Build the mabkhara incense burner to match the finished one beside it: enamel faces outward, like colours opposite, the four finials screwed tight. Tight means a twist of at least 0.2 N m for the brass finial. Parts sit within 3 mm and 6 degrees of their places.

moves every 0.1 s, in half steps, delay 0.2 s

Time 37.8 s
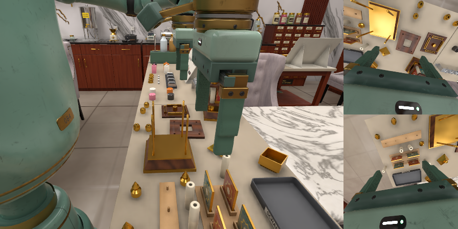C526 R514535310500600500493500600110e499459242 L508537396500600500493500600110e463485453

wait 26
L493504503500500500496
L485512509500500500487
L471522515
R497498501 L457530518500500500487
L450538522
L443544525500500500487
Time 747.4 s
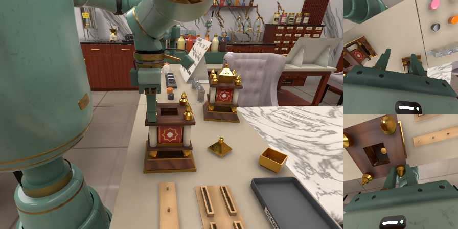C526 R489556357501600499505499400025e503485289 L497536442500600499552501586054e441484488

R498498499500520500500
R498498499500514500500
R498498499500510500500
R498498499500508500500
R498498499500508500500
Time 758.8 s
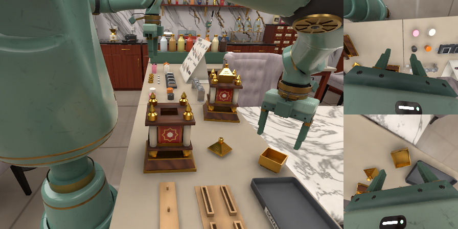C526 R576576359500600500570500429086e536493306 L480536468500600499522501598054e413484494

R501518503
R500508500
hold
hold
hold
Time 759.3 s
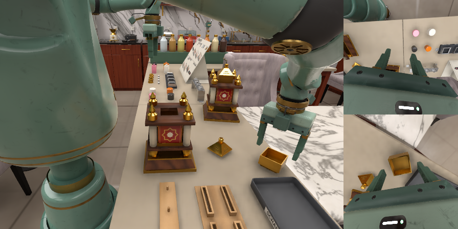C526 R576582359500600500570500429086e535496308 L480536468500600499522501598054e413484494

R500504500500500500503
R500512500500500500493
R500522500
R500530500500500500485
R497532501
R498530499
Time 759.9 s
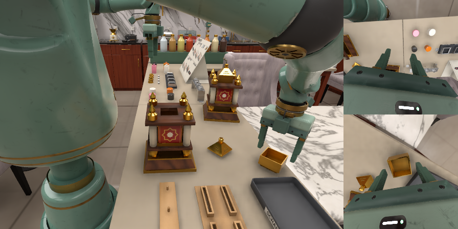C526 R576586359500600500570500429073e534499310 L480536468500600499522501598054e413484494

R498520499
R500510500
hold
R500500500500500500503
hold
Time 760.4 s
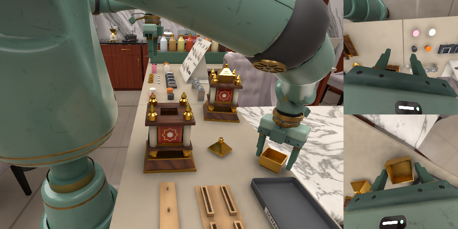C526 R576592359500600500570500429074e533502312 L480536468500600499522501598054e413484494

R500500500500500500497
hold
R498498499
R498498499
hold
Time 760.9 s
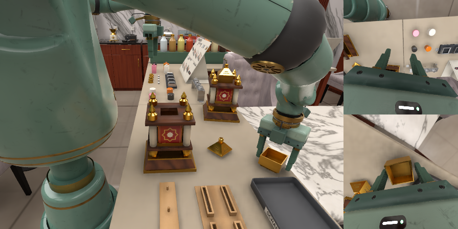C526 R576592359500600500570500429072e533503312 L480536468500600499522501598054e413484494

hold
R500500500500500500493
hold
R498498499500500500493
hold
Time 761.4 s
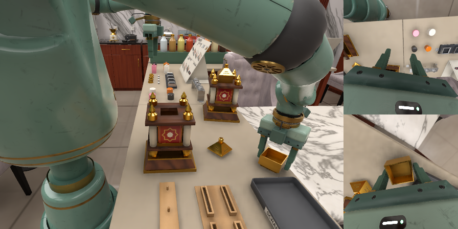C526 R576592359500600500570500429065e533503312 L480536468500600499522501598054e413484494

R500498500500500500493
hold
R500500500500500500493
hold
hold
hold
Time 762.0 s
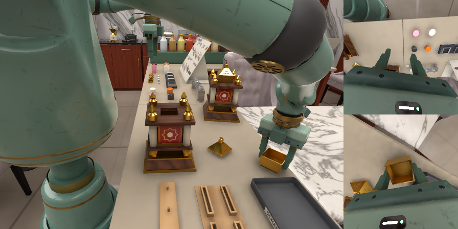C526 R576592359500600500570500429058e533503312 L480536468500600499522501598054e413484494

R498488499
R497476501
R496458499
R491444499
R480440501500506500500
R464444508500512500500
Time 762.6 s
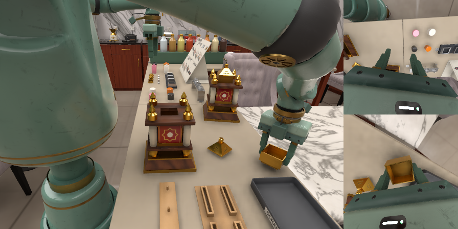C526 R576585359500600500570500429058e535497307 L480536468500600499522501598054e413484494

R451446509500516500500
R446448510501518503500
R444448509501520503500
R441448507499520502500
R441450509499520502500
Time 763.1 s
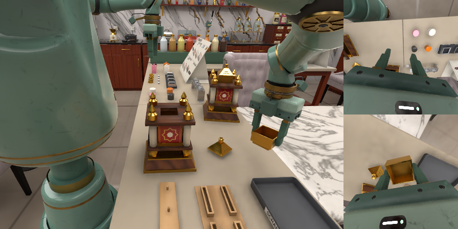C526 R564570361501600500560500420058e537487299 L480536468500600499522501598054e413484494

R444450513499520502500
R442446515500520500500
R441446514500518500500
R441446517501518503500
R443450518501520503500
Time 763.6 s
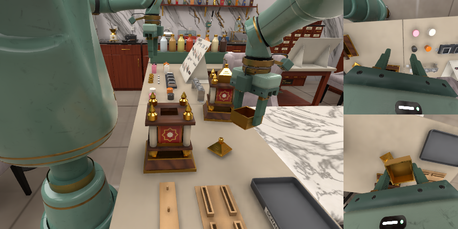C526 R549556364501600500544500410058e537480295 L480536468500600499522501598054e413484494

R444450516499520502500
R444450513500520500500
R443454510500520500500
R440460508499518502500
R436474506499514502500
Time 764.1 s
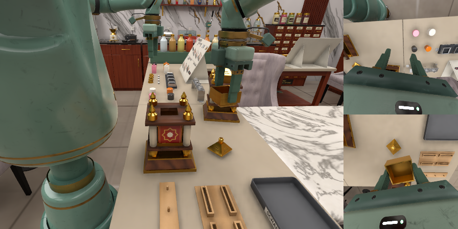C526 R533542368501600500526500403058e537474297 L480536468500600499522501598054e413484494

R432484506500512500500
R426492507500510500500
R425496506499510502500
R426498504499512502500
R430502504502510501500
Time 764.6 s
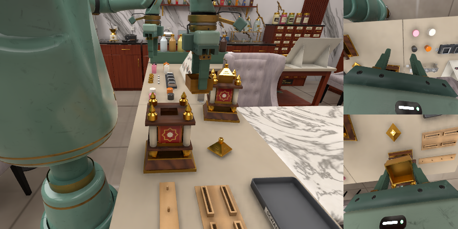C526 R514537370501600500513500401058e538474303 L480536468500600499522501598054e413484494

R447516501502508501500
R463530498
R481542497
R493546496
R499536497
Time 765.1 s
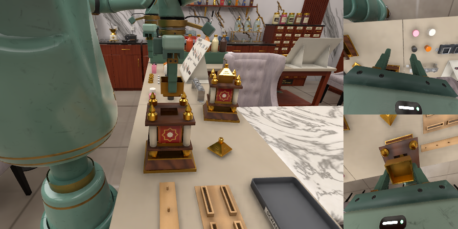C526 R500542370500600500506500400058e537481309 L480536468500600499522501598054e413484494

R501522498
hold
R500500500
hold
hold
